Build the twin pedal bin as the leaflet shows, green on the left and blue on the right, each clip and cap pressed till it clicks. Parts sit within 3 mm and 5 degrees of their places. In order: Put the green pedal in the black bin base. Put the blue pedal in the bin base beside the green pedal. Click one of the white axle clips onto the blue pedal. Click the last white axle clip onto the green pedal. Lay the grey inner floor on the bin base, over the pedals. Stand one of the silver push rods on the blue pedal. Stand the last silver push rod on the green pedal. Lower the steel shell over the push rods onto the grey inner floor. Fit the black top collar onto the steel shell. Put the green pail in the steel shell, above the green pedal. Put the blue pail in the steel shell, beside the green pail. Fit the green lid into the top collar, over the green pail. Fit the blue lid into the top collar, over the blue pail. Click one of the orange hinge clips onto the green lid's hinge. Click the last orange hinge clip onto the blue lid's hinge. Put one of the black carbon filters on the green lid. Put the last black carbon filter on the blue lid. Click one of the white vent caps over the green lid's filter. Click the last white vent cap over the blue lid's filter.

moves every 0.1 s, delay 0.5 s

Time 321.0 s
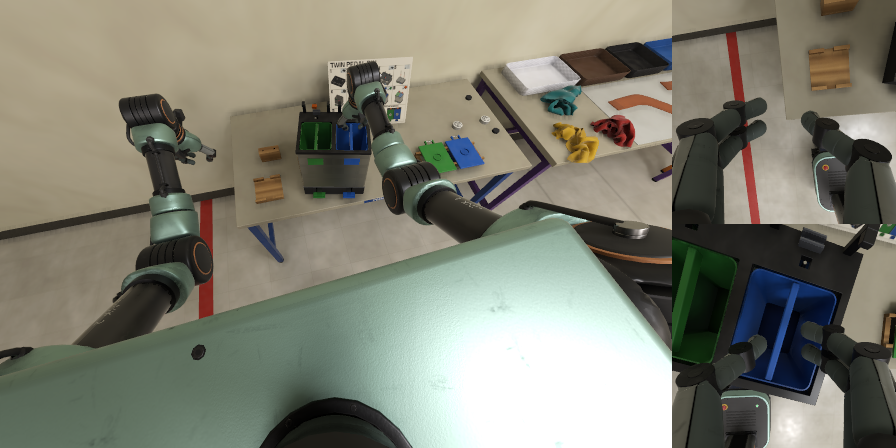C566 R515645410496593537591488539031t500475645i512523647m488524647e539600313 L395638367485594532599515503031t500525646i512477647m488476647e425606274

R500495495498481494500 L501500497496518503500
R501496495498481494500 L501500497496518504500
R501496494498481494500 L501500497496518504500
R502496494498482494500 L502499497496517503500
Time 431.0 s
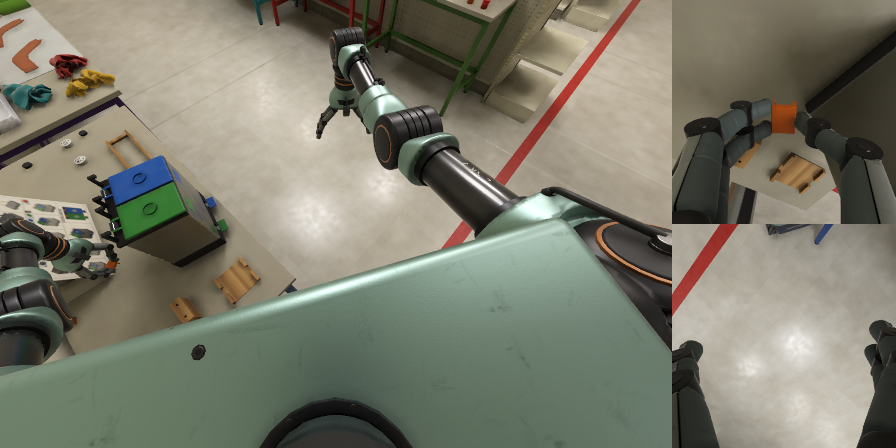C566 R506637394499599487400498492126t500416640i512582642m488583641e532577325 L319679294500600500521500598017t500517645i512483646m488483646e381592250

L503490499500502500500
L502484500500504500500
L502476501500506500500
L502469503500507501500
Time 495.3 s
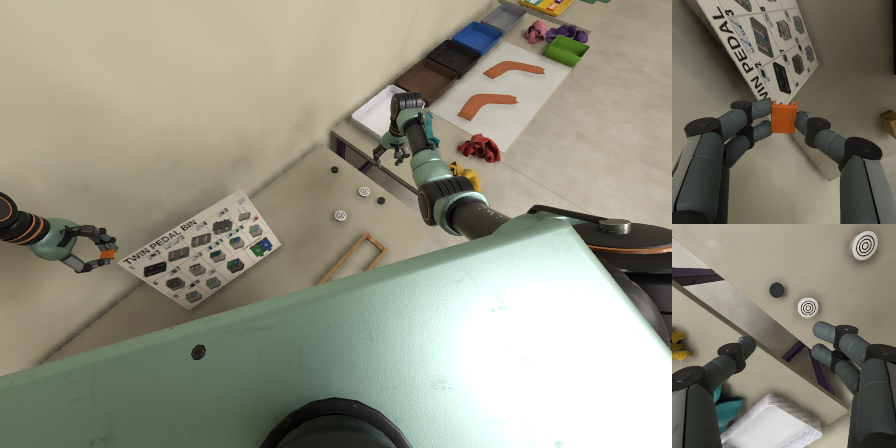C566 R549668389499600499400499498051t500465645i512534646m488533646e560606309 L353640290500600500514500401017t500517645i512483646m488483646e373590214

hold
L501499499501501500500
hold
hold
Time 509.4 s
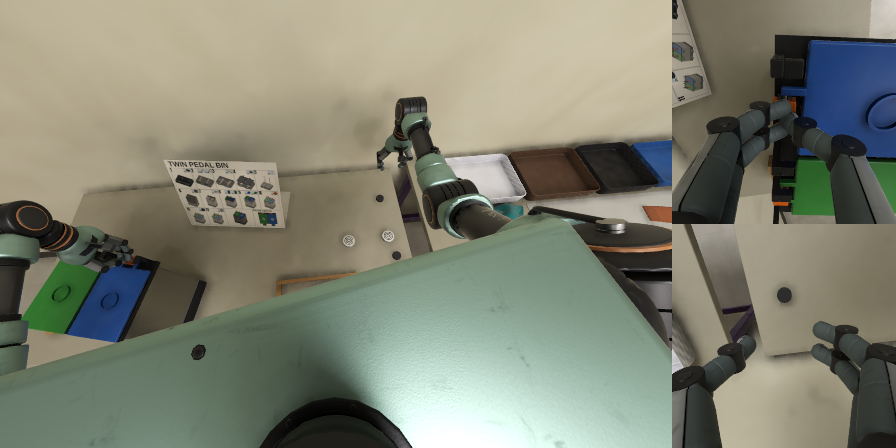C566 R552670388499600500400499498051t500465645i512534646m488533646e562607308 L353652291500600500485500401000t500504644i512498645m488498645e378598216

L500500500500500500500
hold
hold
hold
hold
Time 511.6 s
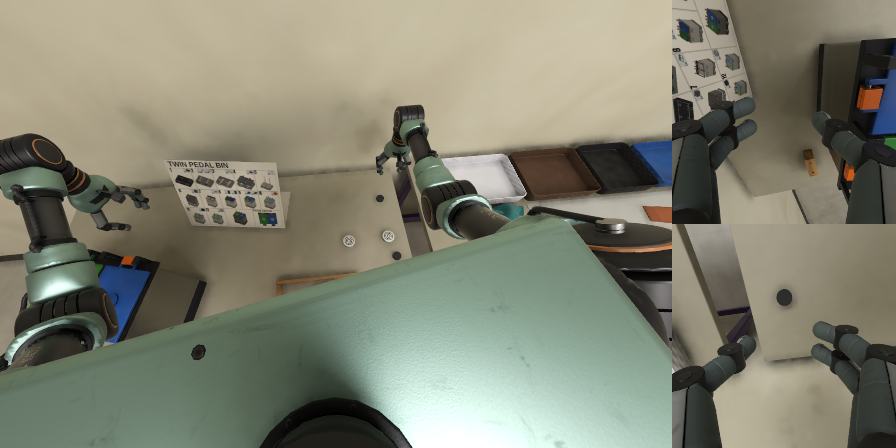C566 R553676387499600500400499498051t500465645i512534646m488533646e562608307 L361641320501600500475500403051t500535646i512466647m488467647e391604248

R500505499 L531501527500502500500
R500505498 L532500528500502500500
R501504498 L528500524501502501500
R501503499 L524501520501502500500
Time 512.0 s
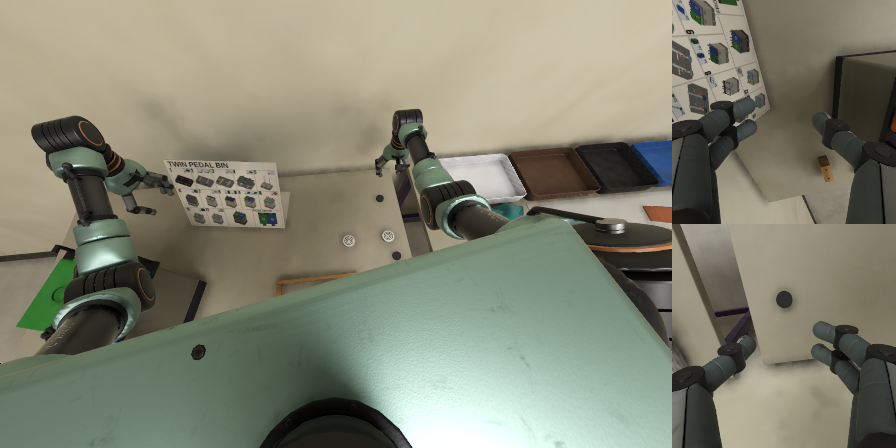C566 R552679387499600500400499498051t500465645i512534646m488533646e561608307 L374642332501600500473500404051t500535646i512466647m488467647e401605261

R501501499 L516501513
R500501498 L510500508
L504500503
hold
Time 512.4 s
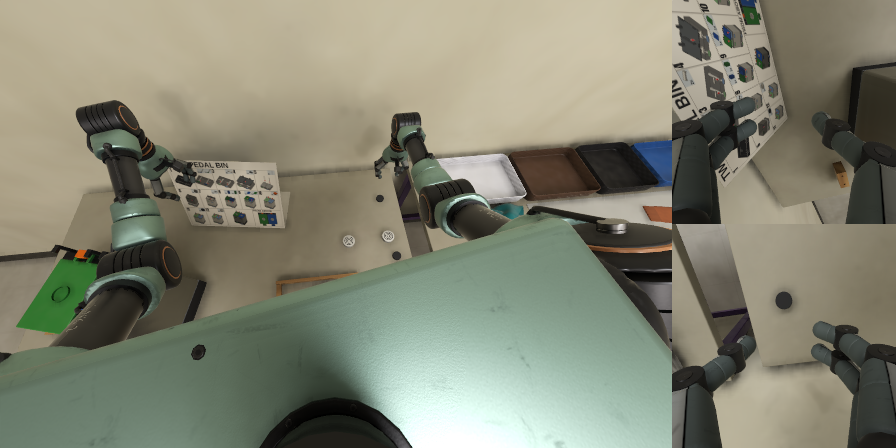C566 R552682387499600500400499498051t500465645i512534646m488533646e560607308 L387643344501600500470500405051t500535646i512466647m488467647e412604271

hold
hold
hold
hold
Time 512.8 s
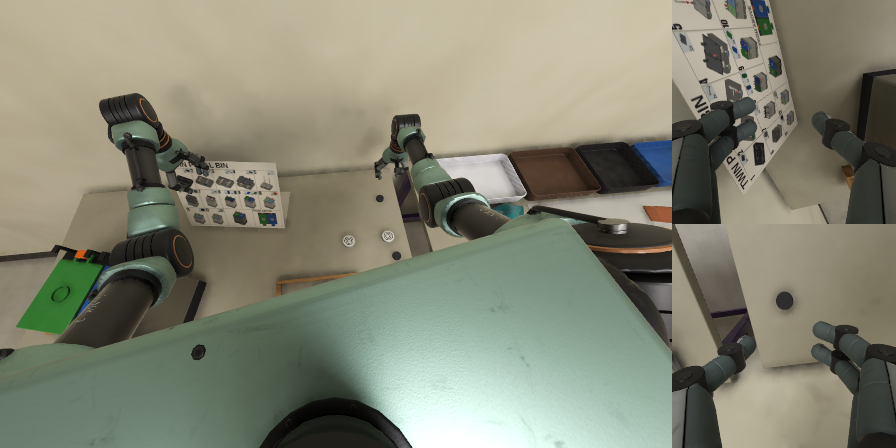C566 R552684387499600500400499498051t500465645i512534646m488533646e560607308 L393644350501600500469501405051t500535646i512466647m488467647e418601276

R499498498
hold
L499499498
hold
L500499499
R500499498
R500502498e498500504 L501502499e501501503
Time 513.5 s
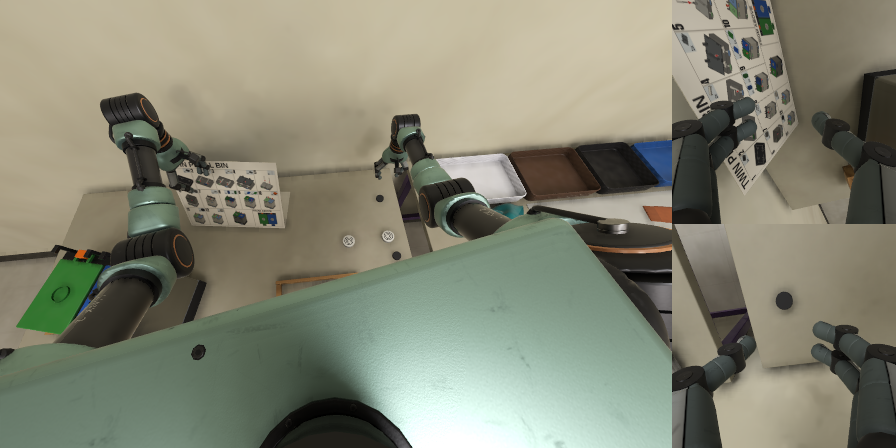C566 R552683387499600500400499498051t500465645i512534646m488533646e560607308 L393644350501600501469501405051t500535646i512466647m488467647e417602276

R500508498e498506504 L500509498e500507502
R500514499e498513504 L500516498e500514502
R500520499e498517504 L500521499e500518502
R500526499e497517505 L500526499e501520502
R500524499e497517505 L500524499e501519502
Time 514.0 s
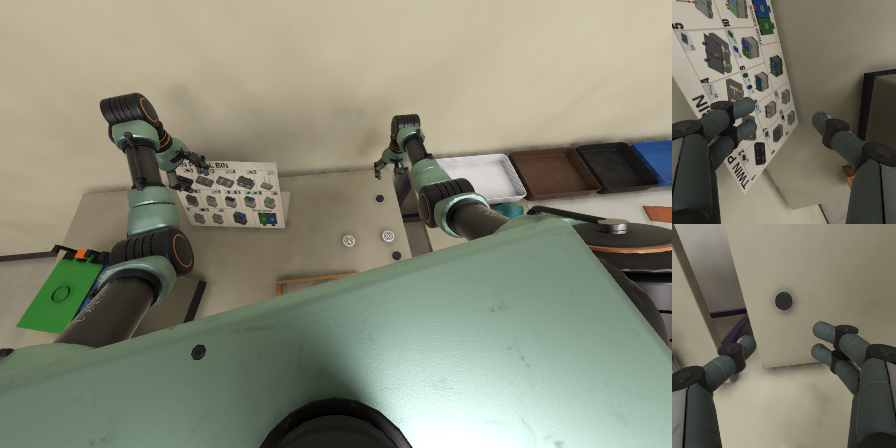C566 R552683387499600500400499498051t500465645i512534646m488533646e560607308 L393644350501600501469501405051t500535646i512466647m488467647e417601276

R500520498e498518503 L500521498e500519502
R500519498e498518503 L500519498e500519502
R500518498e498518503 L500518498e500518502
R500518498e498518503 L500519499e500518503
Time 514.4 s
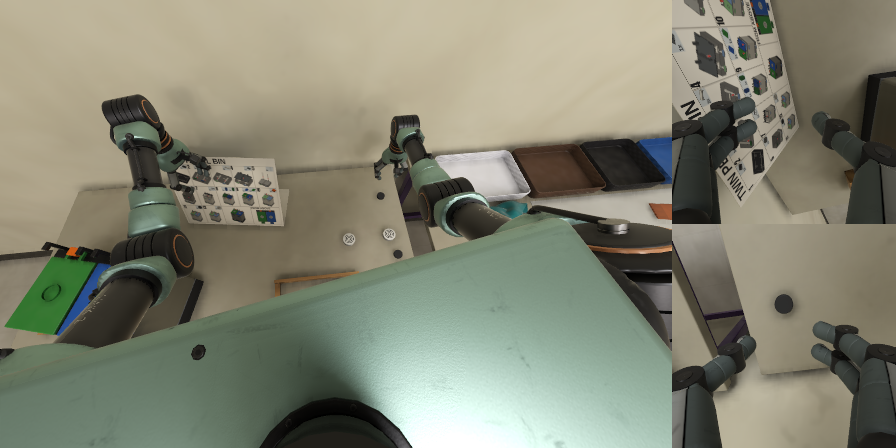C566 R552685387499600500400499498051t500465645i512534646m488533646e559606309 L393645350501600501469501405051t500535646i512466647m488467647e418602276

R500518499e498518503 L500518499e500518503
R500519499e498518503 L500518499e500519502
R500518499e499519503 L501518499e500519502
R500519498e499519503 L501520498e501519502
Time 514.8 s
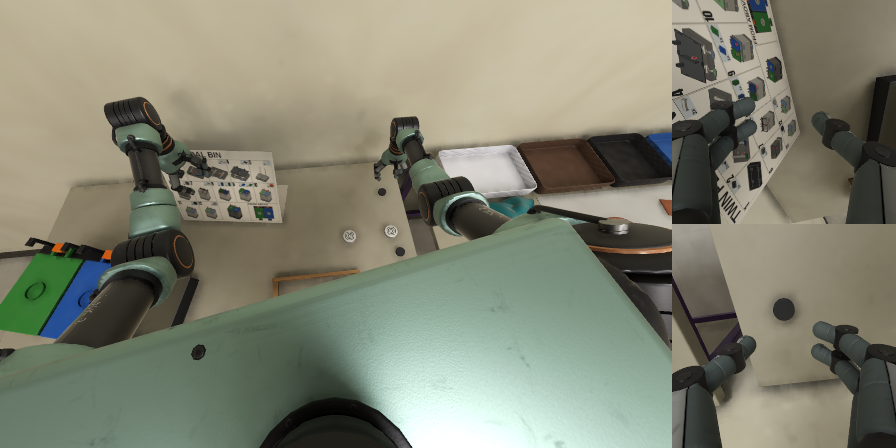C566 R552685387499600500400499498051t500465645i512534646m488533646e559606309 L393646350501600501469501405051t500535646i512466647m488467647e417602276

R501519498e498518503 L500520498e500519502
R501519498e498518503 L500519498e500518502
R500518499e498518503 L500518499e500518503
R500516498e499520502 L500516499e500519503
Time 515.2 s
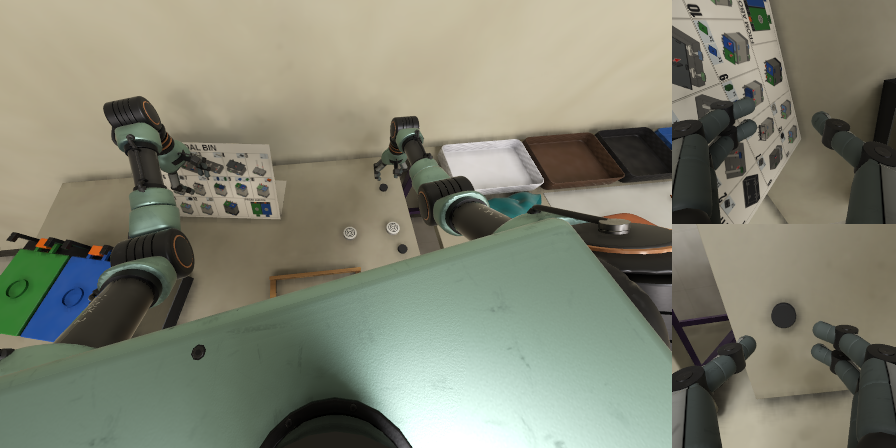C566 R552685387499600500400499498051t500465645i512534646m488533646e559605309 L393645350501600501469501405051t500535646i512466647m488467647e417601276

R500510498e500518501 L500511499e500515503
Re499509501 Le500507503
hold
hold
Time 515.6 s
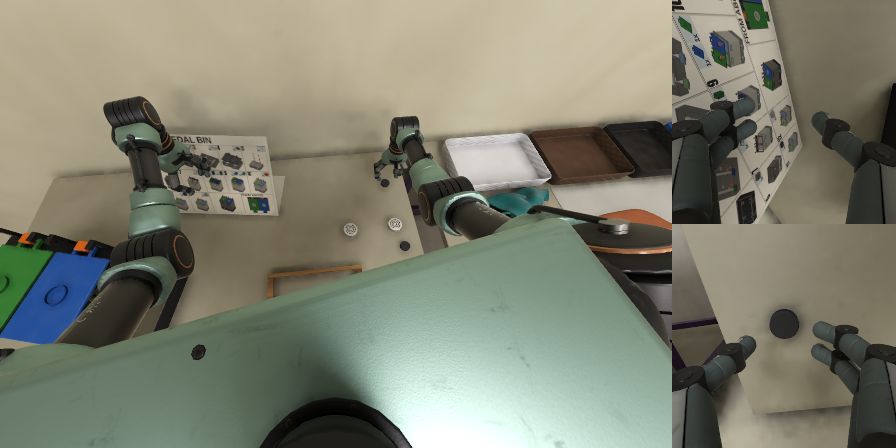C566 R552685387499600500400499498051t500465645i512534646m488533646e559606309 L393645350501600501469501405051t500535646i512466647m488467647e418602276

hold
hold
hold
R500500499 L500500499
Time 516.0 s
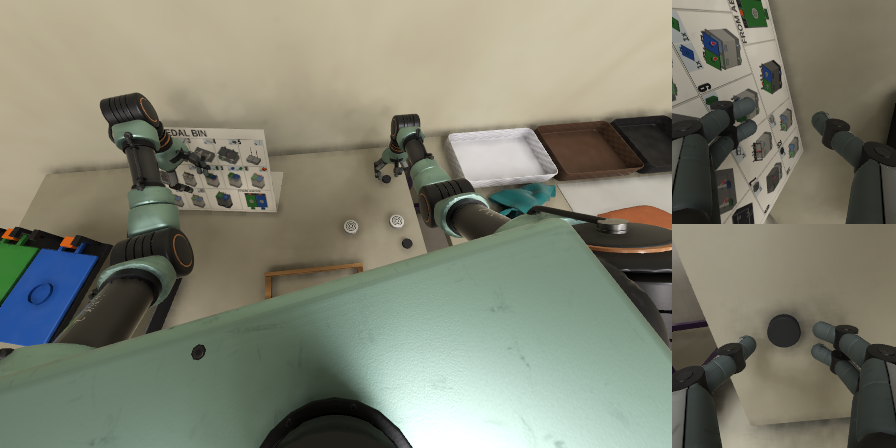C566 R552683387499600500400499498051t500465645i512534646m488533646e560607308 L393644350501600501469501405051t500535646i512466647m488467647e417601276

L500501499
R500501499e498501503 L500501498e500501502
R500502499e498502503 L500502498e500503502
R500503498e498503503 L501503498e501503502
R500502499e498502503 L501503499e501502502
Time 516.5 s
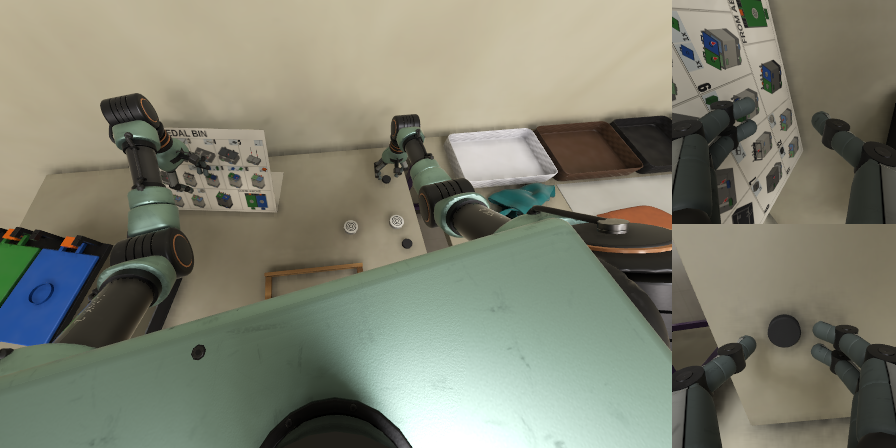C566 R552684387499600500400499498051t500465645i512534646m488533646e560607308 L393644350501600501469501405051t500535646i512466647m488467647e417601276

R500503498e498503503 L500504499e501503502
R500503498e498503503 L500504499e500503502
R500504498e498503503 L500503499e500503502
R500504499e498502503 L500503499e500503502
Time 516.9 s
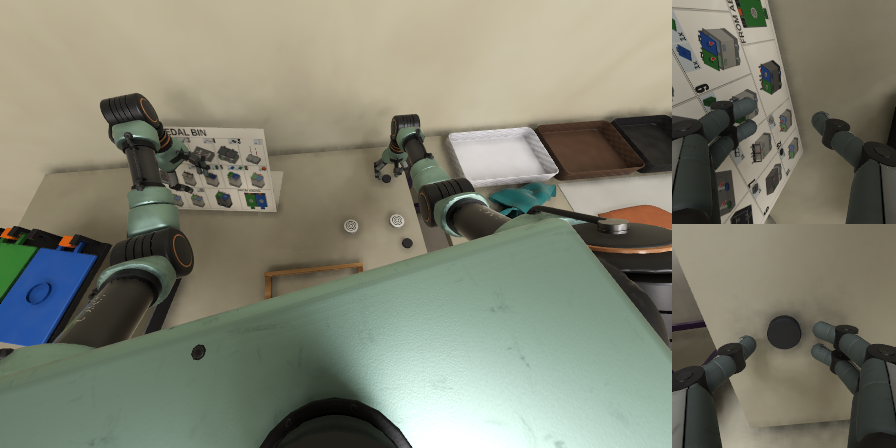C566 R552683387499600500400499498051t500465645i512534646m488533646e560607309 L393644350501600501469501405051t500535646i512466647m488467647e417601276

R500503499e498502503 L500504499e500503502
R500502499e498502503 L500503499e500502502
R500502498e498501503 L500503498e500502502
R501502498e498501503 Le500501502
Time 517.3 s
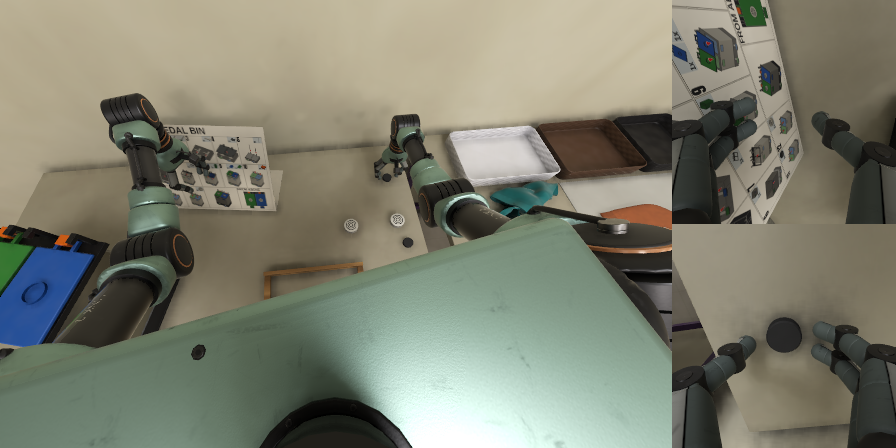C566 R552683387499600500400499498051t500465645i512534646m488533646e560607308 L393644350501600501469501405051t500535646i512466647m488467647e417601276

Re498500503 L500501498
L500500499
R500499499
hold
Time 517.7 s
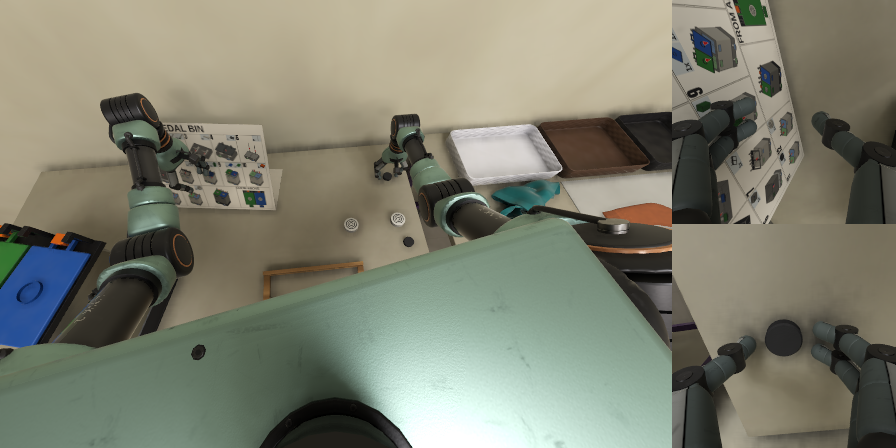C566 R552683387499600500400499498051t500465645i512534646m488533646e560607308 L393644350501600501469501405051t500535646i512466647m488467647e417601276

hold
hold
Rt500505500i500495500m500495500
hold
Rt500505500
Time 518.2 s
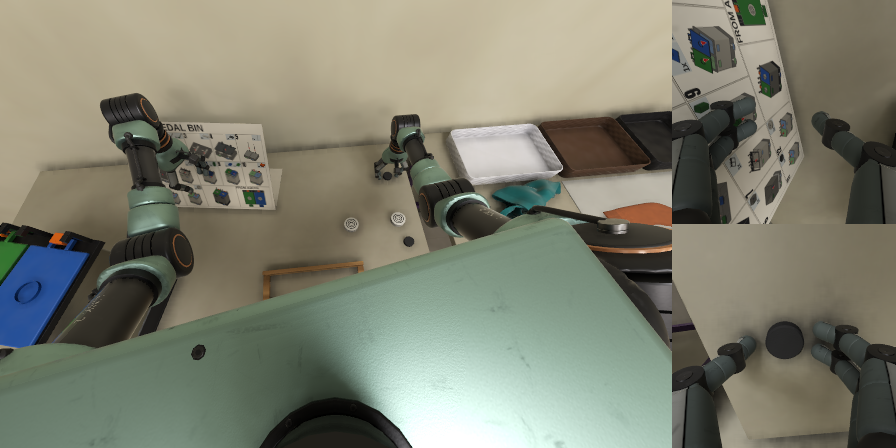C566 R552684387499600500400499498051t500465645i512534646m488533646e560607308 L393644350501600501469501405051t500535646i512466647m488467647e417601276

Rt500505500i500496500m500495500
Rt500505500i500496500m500495500
Rt500505500i500496500m500495500
Rt500505500i500496500m500495500
Rt500505500i500496500m500496500
Rt500505500i500496500m500496500
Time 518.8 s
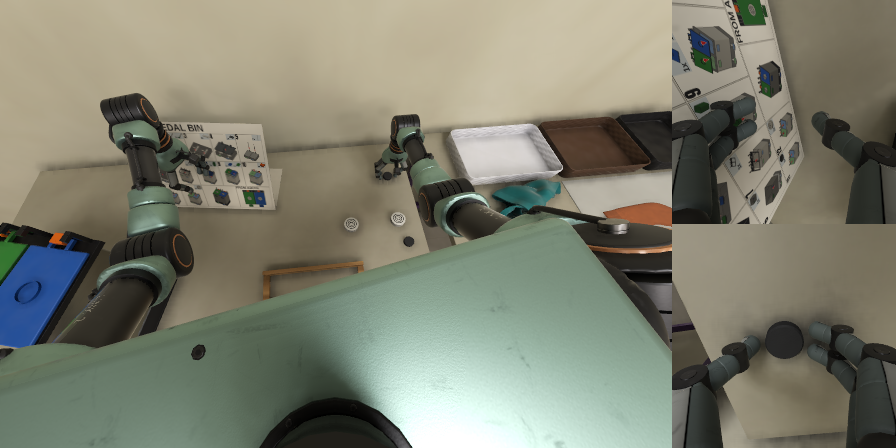C566 R552684387499600500400499498043t500470645i512530646m488529646e560607308 L393644350501600501469501405051t500535646i512466647m488467647e417601276

Rt500499500i500496500m500501500
Rt500501500i500500501m500499500
Rt500506498i500497499m500496499
Rt500512496i500494498m500492498
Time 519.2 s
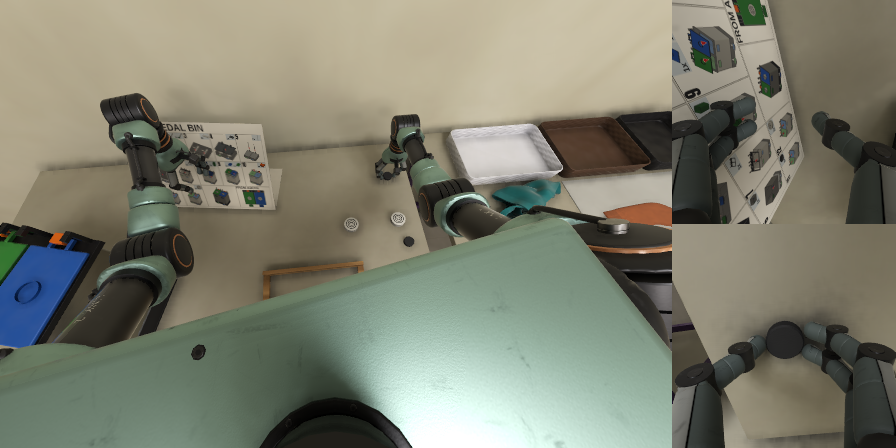C566 R552684387499600500400499498032t500476645i512526646m488524646e560607308 L393644350501600501469501405051t500535646i512466647m488467647e417601276

Rt500510497
Ri500493498
Rm500492498
Rt500509497
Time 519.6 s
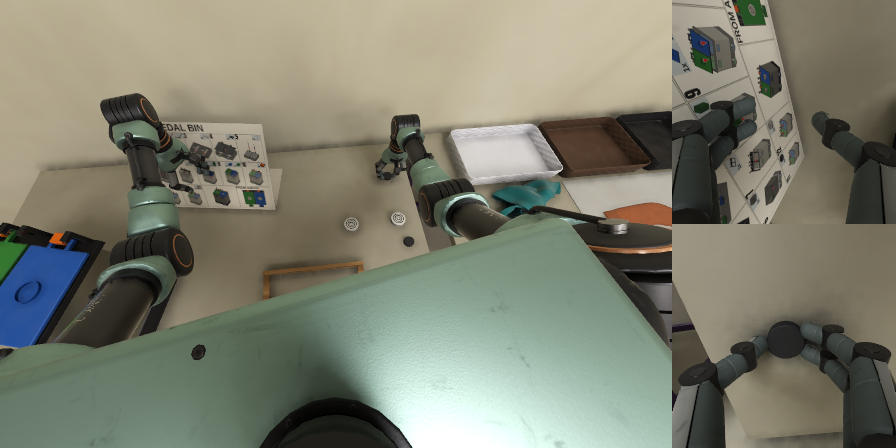C566 R552684387499600500400499498029t500477646i512523647m488523647e560607308 L393644350501600501469501405051t500535646i512466647m488467647e417601276

R500498498
R500496498t500510497
R500494498i500492498
R500492498m500491498
R500490498
